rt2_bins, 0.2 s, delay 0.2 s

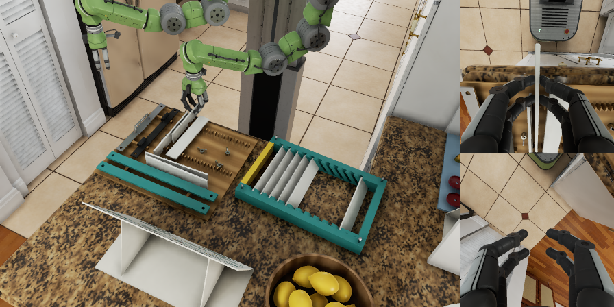R 382 -566 141, 0 0 -100, 73 68 0, 29, tips 18 -23 147, 18 23 147, -18 23 147, -18 -22 146. L 357 -151 54, 0 0 -100, 0 100 0, 1, tips 18 8 146, 18 -9 146, -18 -9 146, -18 9 146. Base. Camera 1399 477 1053, -63 -28 -72, -44 90 3

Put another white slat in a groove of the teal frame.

0 128 128 128 128 128 128 196 128 128 128 128 128 128 128 128 128 128 128 128 128 128 142 128 128 128 255 128 128 128 128 128 128 128 128 128 128 128 128 128 128 128
